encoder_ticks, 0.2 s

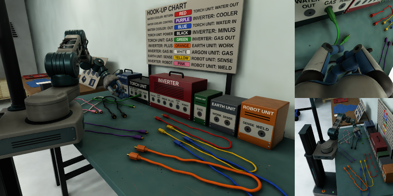R joints -66 -5 57 81 63 50 166, 440 393 67, 42 -55 -72, -79 -61 0, 5, tips 0 -12 158, -14 0 124, 0 12 158, 24 0 95. Torso joints 594. Base. Camera 138 -742 391, 37 88 -28, 92 -39 -2
1297,1990,2701,2973,2769,2615,3934,5,0,-12,158,-14,0,124,0,12,158,24,0,95,594,0,0,2048

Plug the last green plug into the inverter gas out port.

1299,1993,2697,2983,2762,2609,3940,4,0,-12,158,-15,0,122,0,11,157,23,0,98,594,0,0,2048
